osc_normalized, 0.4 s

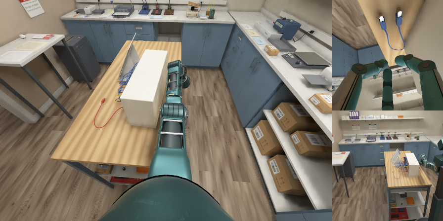R 801 -87 117, 74 3 -67, 46 70 54, 16, tips 0 -8 153, 22 12 152, -14 8 153. Base. Head 0 50. Camera 107 0 655, 64 0 -77, 0 -100 0

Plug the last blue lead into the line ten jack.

[0.000, 0.000, -0.251, 0.000, 0.000, 0.000, 0.78, 0.000, 0.000, 0.000, 0.000, 0.000, 0.000, 0.000, 0.000, 0.000, 0.000, 0.000, 0.000, 0.000, 0.000]
